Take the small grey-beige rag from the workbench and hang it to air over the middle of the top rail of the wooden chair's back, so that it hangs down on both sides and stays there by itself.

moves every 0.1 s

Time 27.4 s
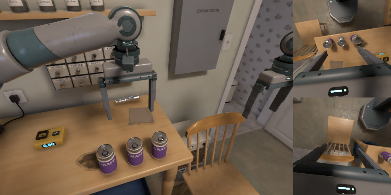C533 R610591363500600500405500470128e652559298 L487577346500600500405500470128e410528314

R499499498 L499499498
R493500501e496502509
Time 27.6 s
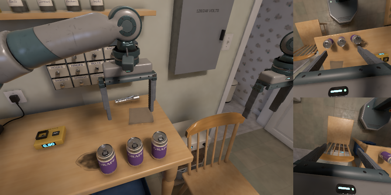C533 R610591363500600500405500470128e652559298 L487577346500600500405500470128e410528314

R482502506500501500500e492506516
R467504513500502500500e484508530
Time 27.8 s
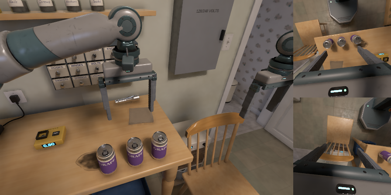C533 R607592364500600500404500470128e651560300 L487577346500600500405500470128e410528314

R453507519500503500500e477509540
R443509524500503500500e470510547
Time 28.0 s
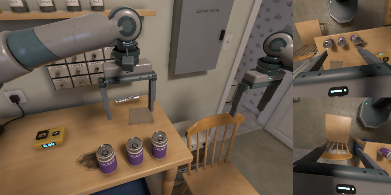C533 R598593368500600499404500472128e648561306 L487577346500600500405500470128e410528314

R439510525501503500500e466511548 L499499499
R437510526501503500500e465503546
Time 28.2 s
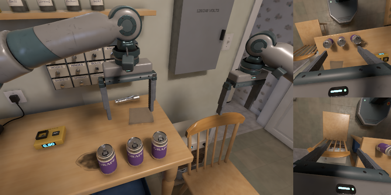C533 R588595373500600500403500474128e642563315 L487577346500600500405500470128e410528314

R437510525501503500500e463496544
R437509526501503500500e462489542
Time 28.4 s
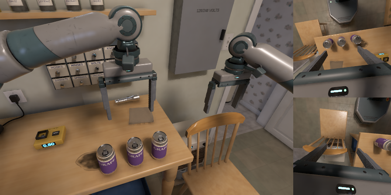C533 R577597377501600500403500476128e635562322 L487577346500600500405500470128e410528314

R437509525501504501500e463485538
R438511525501504501500e461480537
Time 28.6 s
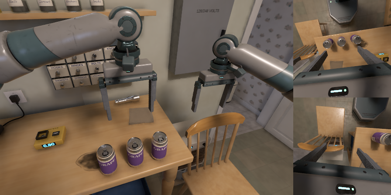C533 R565599382500600500402500478128e629560330 L487577346500600500405500470128e411528314

R438510526501504501500e457484536
R438510526501503501500e452491536
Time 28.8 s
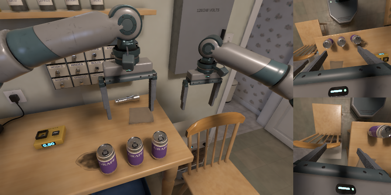C533 R555601387501600500402500481128e622556336 L488577346500600500405500470128e411528314

R438512526501503501500e448500535
R438516525501503500500e445505533
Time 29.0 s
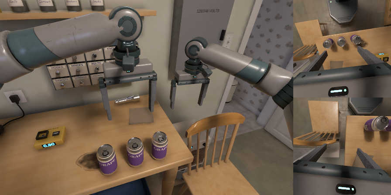C533 R544604392500600500402500482128e613556342 L488577346500600500405500470128e411528314

R439520525501504500500e445510529
R440524524e446511525
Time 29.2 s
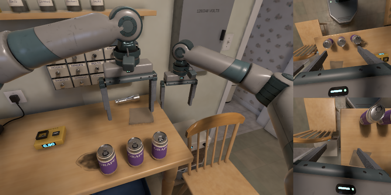C533 R533608396501600500401501485128e603557347 L488577346500600500405500470128e411528314

R442528523501504501500
R445533522501503501500
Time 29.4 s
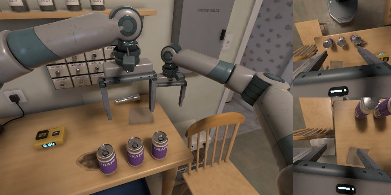C533 R523612401501600500401501487128e594558351 L488577346500600500405500470128e411528314

R448536521501504501500
R455535519501503501500
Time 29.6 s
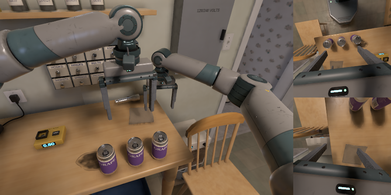C533 R516617404500600500401500488128e584561354 L488577346500600500405500470128e411528314

R464530514501503501500
R477522509
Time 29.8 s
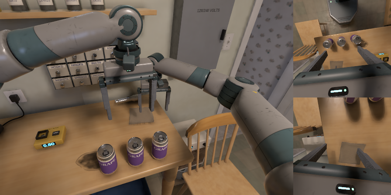C533 R508624407500600500400500491128e577564356 L488577345500600500405500470128e411528313

R488512503
hold
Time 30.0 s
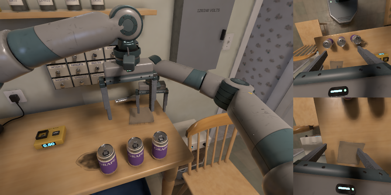C533 R506626408500600500400500491128e574565356 L488577345500600500405500470128e411528313

hold
R500499499
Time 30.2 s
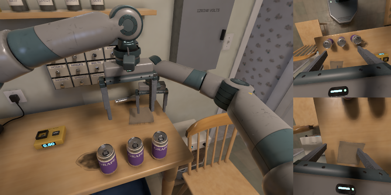C533 R506626408500600500400500491128e574566356 L488577345500600500405500470128e411528314

hold
R499504499500500500460
R498514498500500500460
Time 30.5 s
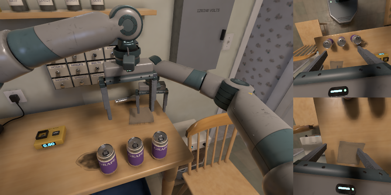C533 R506626408500600500400500491119e574566356 L488577346500600500405500470128e411528314

R497523497500501500460
R497529497500501500471
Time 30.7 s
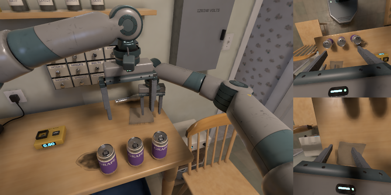C533 R506630408500600500400500491079e574568356 L488577346500600500405500470128e411528314

R498528498e495513499
R499525498
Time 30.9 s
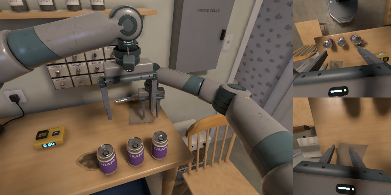C533 R506636408500600500400500492061e574571356 L488577346500600500405500470128e411528314

R500516499
R500509498
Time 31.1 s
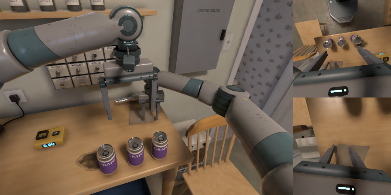C533 R506640408500600500400500492061e574572355 L488577345500600500405500470128e411528314

hold
hold
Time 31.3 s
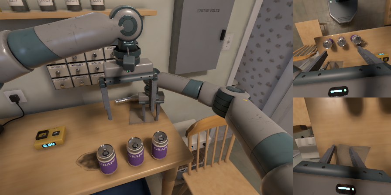C533 R506641408500600500400500492061e574573355 L488577345500600500405500470128e411528314

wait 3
R499498498
R499497498
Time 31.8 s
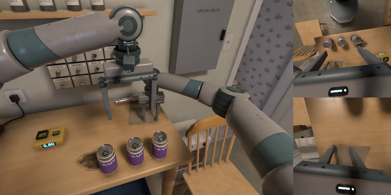C533 R506641407500600500400500492061e574573355 L488577346500600500405500470128e411528314

hold
hold
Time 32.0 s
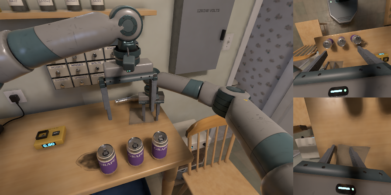C533 R506640407500600500400500492061e574573355 L488577346500600500405500470128e411528314

R499498498
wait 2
R499499499500500499460
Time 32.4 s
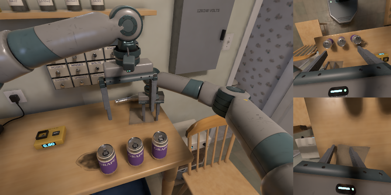C533 R505640407500600500400500492061e574573355 L488577346500600500405500470128e411528314

R499499499500500499460
R499499499500500500460
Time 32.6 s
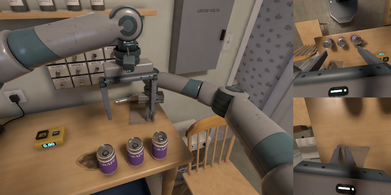C533 R505640407500600500400500492008e573573355 L488577346500600500405500470128e411528314

R500499498500500500479
R500499498
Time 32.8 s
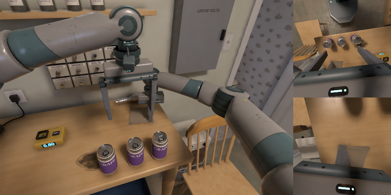C533 R505640407500600500400500492000e573573355 L488577346500600500405500470128e411528314

hold
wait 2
R499498499500500500540
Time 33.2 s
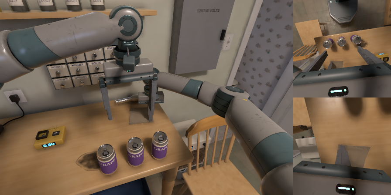C533 R506640407500600500400500492000e573573355 L488577346500600500405500470128e411528314

R499497499500500500540
R499497498500500500540
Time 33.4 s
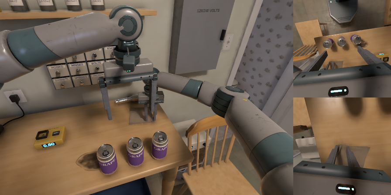C533 R505640407500600500400500492040e573572355 L488577346500600500405500470128e411528314

R500498498501500500520
R500501498
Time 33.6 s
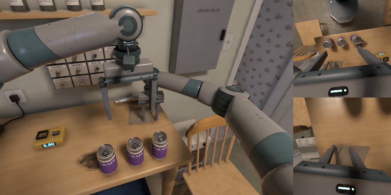C533 R505640407500600500400500492060e573572355 L488577346500600500405500470128e411528314

R500503499
hold
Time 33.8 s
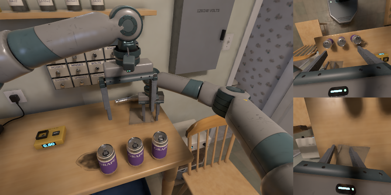C533 R506640407500600500400500492060e574573355 L488577346500600500405500470128e411528314

R499501499
hold
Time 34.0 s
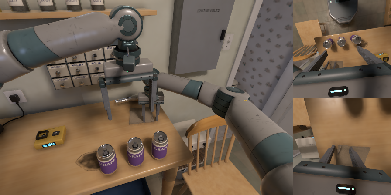C533 R505641407500600500400500492060e573573355 L488577346500600500405500470128e411528314

hold
hold
R502498499500500500460
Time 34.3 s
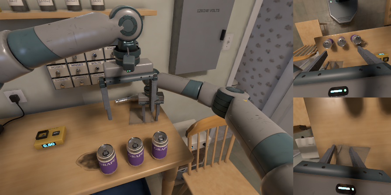C533 R505641407500600500400500492060e573573355 L488577346500600500405500470128e411528314

R503498499500500500460
R503499499500500500460
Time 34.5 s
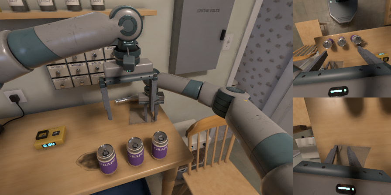C533 R506641407500600500400500492027e574573355 L488577346500600500405500470128e411528314

R501499498500500500473
hold
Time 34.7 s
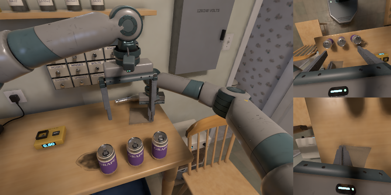C533 R506641408500600500400500492003e574573355 L488577346500600500405500470128e411528314

R500499498
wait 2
R500488498501499500500
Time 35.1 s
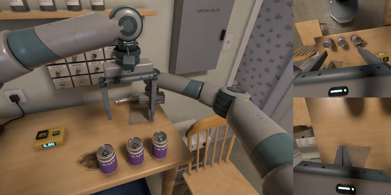C533 R506641407500600500400500492003e574573355 L488577346500600500405500470128e411528314

R501476497502498500500
R502459497504497501500
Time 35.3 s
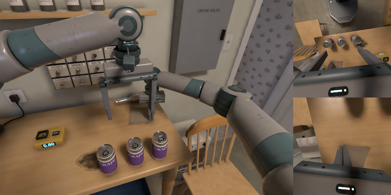C533 R507638407500600501400500491003e575572355 L488577345500600500405500470128e411528313

R503448495505496501500
R504439495505495501500e512471500
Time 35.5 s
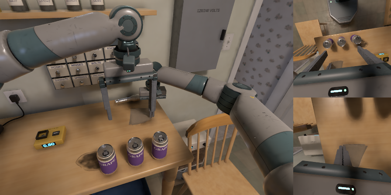C533 R507632407499600504401500489003e578568355 L488577345500600500405500470128e411528313

R505436495505495501500e511468500
R506435496505495501500e511467499
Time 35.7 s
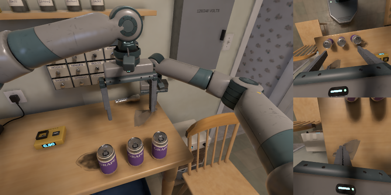C533 R508619406498600508401499485003e580562355 L488577345500600500405500470128e411528314

R508436497506495501500
R510436498506495501500
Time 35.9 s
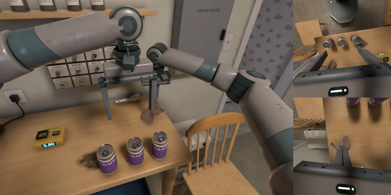C533 R510607406497599511402499482003e583556355 L488577346500600500405500470128e411528314

R512436499506494501500
R515437500506495501500
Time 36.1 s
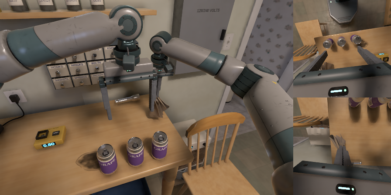C533 R512596406496599515402499479003e585551354 L488577346500600500405500470128e411528314

R517438501506495501500
R518440502506495501500e511472494
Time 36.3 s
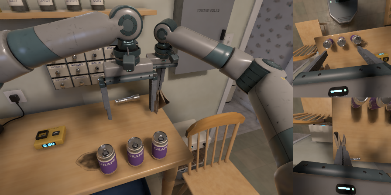C533 R515585406495598519403499476003e588547353 L488577346500600500405500470128e411528314

R519444503505495501500e511472493
R517453503504496501500e511473492
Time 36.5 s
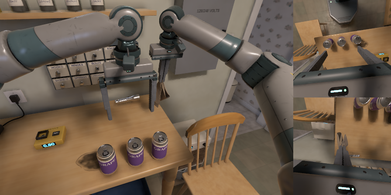C533 R518575407493597522404499473003e590542352 L488577346500600500405500470128e411528314

R514465502503497500500e509475492
R508478501502498500500e504481495
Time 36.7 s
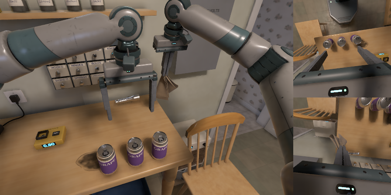C533 R521568408492597524404500471003e592537350 L488577346500600500405500470128e411528314

hold
hold
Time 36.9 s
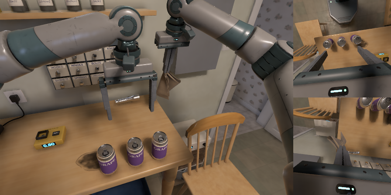C533 R522566408492597524405500470003e593534350 L488577346500600500405500470128e411528314

R499499499501500500500
hold
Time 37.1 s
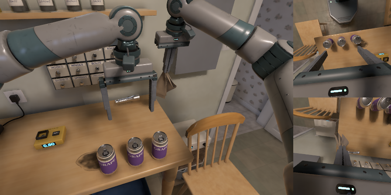C533 R522566408492597524405500470003e593534349 L488577346500600500405500470128e411528314

hold
hold
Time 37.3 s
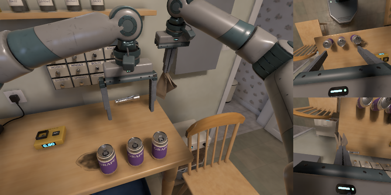C533 R522566408492597525405500470003e593534349 L488577346500600500405500470128e411528314

hold
hold
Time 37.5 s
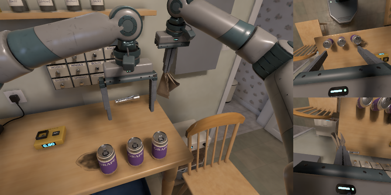C533 R522566408492597525405500470003e593534349 L488577346500600500405500470128e411528314

hold
hold
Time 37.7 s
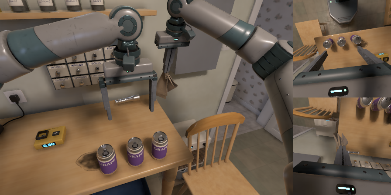C533 R522566408492597525405500470003e593534349 L488577346500600500405500470128e411528314

hold
hold
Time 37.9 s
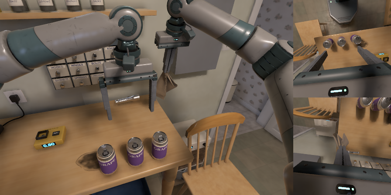C533 R522566408492597525405500470003e593534349 L488577346500600500405500470128e411528314

hold
hold
